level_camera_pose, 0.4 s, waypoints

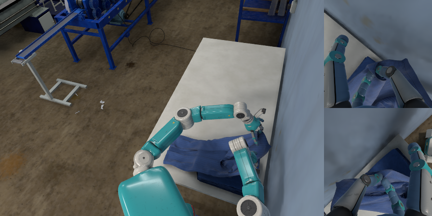R 332 1129 592, 43 90 -2, -82 40 41, 1, tips 0 3 121, 76 0 122, 0 17 121, -75 0 122. L 418 1125 796, 58 81 -9, 72 -56 -41, 0, tips 0 -2 121, 75 0 122, 0 -16 121, -75 0 122. Base. Camera 1425, -8 74 67, 99 11 0
R583782398543590498418540541001t500500500i500500500m500500500r500500500 L605781449558581491572444459000t500500500i500500500m500500500r500500500 B500500500

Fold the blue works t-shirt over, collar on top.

R585776397548588497421544542000t500504496m500493497 L607775448561579490569441459000t500491494m500514492
